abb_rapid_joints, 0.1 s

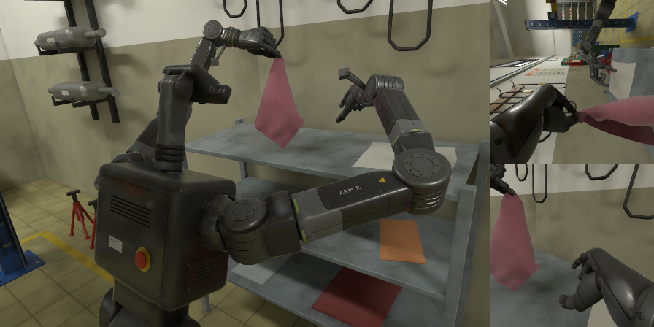R joints 123 50 -77 83 109 -45 23, 671 -154 1055, 18 66 -73, 88 23 42, 40, tips 15 9 124, 15 84 126, 6 44 74, -10 40 66, -21 39 59. L joints 129 17 -39 44 102 -79 -81, 672 77 1231, 72 -43 -54, 32 90 -29, 0, tips 15 -43 124, 16 -58 126, 7 -45 63, -10 -43 56, -22 -42 51. Torso joints 100. Camera -315 -587 1289, 71 61 -34, 62 -78 -9
T_ROB_R: MoveAbsJ [122.8,49.6,-77.3,82.7,109.4,-45.0,22.9], vmax, fine, tool0;
T_ROB_R: g_MoveTo 39.9;
T_ROB_R: Set_thumb [14.9,9.0,124.1];
T_ROB_R: Set_index [15.2,84.0,125.8];
T_ROB_R: Set_middle [6.4,43.9,74.2];
T_ROB_R: Set_ring [-9.7,39.7,65.6];
T_ROB_R: Set_little [-21.1,39.0,59.3];
T_ROB_L: MoveAbsJ [129.2,16.8,-38.6,44.0,102.0,-79.0,-80.9], vmax, fine, tool0;
T_ROB_L: g_MoveTo 0.0;
T_ROB_L: Set_thumb [14.6,-43.2,124.1];
T_ROB_L: Set_index [16.0,-57.7,125.8];
T_ROB_L: Set_middle [6.8,-45.0,62.7];
T_ROB_L: Set_ring [-10.4,-43.0,56.1];
T_ROB_L: Set_little [-22.0,-41.9,51.1];
Set_torso [99.7];

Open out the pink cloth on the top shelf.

T_ROB_R: g_MoveTo 39.4;
T_ROB_R: Set_thumb [14.4,9.1,124.6];
T_ROB_R: Set_index [15.2,84.2,125.8];
T_ROB_R: Set_middle [6.4,43.9,74.3];
T_ROB_R: Set_little [-21.7,38.9,59.3];
T_ROB_L: MoveAbsJ [131.6,13.8,-37.0,35.2,104.8,-85.7,-92.3], vmax, fine, tool0;
T_ROB_L: Set_thumb [16.2,-54.7,120.0];
T_ROB_L: Set_index [18.1,-44.3,121.0];
T_ROB_L: Set_middle [6.8,-45.0,62.6];
T_ROB_L: Set_ring [-10.6,-43.2,55.9];
T_ROB_L: Set_little [-21.6,-42.0,51.1];
